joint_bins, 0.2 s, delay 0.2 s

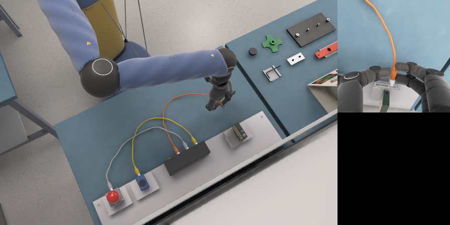R joints 90 22 -106 87 -67 -7 72, 861 -34 76, 16 5 -99, 11 99 7, 6, tips 0 -16 158, 15 11 159, -15 13 160. Torso joints 807. Camera 1003 -559 1274, -22 26 -94, 74 67 1

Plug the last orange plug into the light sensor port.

130 120 118 108 130 143 130 0 128 128 128 128 128 128 128 128 128 126
